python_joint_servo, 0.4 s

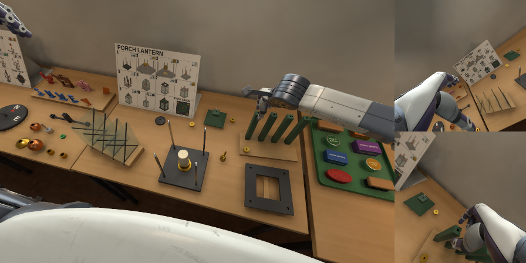R joints 77 37 -91 101 -136 67 -111, 602 -108 958, 0 0 -100, 100 10 0, 23, tips 15 20 125, 16 73 125, 6 43 74, -10 40 66, -22 40 59. L joints -4 79 58 114 89 -109 15, 358 485 1269, 0 0 -100, -100 0 0, 96, tips 15 12 123, 21 -106 124, 4 -106 125, -13 -107 122, -28 -104 102. Torso joints 754. Base. Head 14 55. Camera 120 17 1454, 56 14 -82, 24 -97 0
right.servo_j([1.352, 0.644, -1.589, 1.766, -2.374, 1.165, -1.941])
right.gripper.move(0.023)
right.move_thumb(0.015, 0.020, 0.125)
right.move_index(0.016, 0.073, 0.125)
right.move_middle(0.006, 0.043, 0.074)
right.move_ring(-0.010, 0.040, 0.066)
right.move_little(-0.022, 0.040, 0.059)
left.servo_j([-0.064, 1.372, 1.011, 1.996, 1.551, -1.897, 0.269])
left.gripper.move(0.096)
left.move_thumb(0.015, 0.012, 0.123)
left.move_index(0.021, -0.106, 0.124)
left.move_middle(0.004, -0.106, 0.125)
left.move_ring(-0.013, -0.107, 0.122)
left.move_little(-0.028, -0.104, 0.102)
torso.move(0.754)
base.move(0.000, 0.000, 0.000)
head.move(0.240, 0.961)

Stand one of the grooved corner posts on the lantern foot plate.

right.servo_j([1.328, 0.639, -1.600, 1.754, -2.403, 1.144, -1.930])
right.move_thumb(0.015, 0.020, 0.124)
right.move_index(0.015, 0.073, 0.125)
right.move_middle(0.006, 0.044, 0.074)
right.move_little(-0.021, 0.039, 0.059)
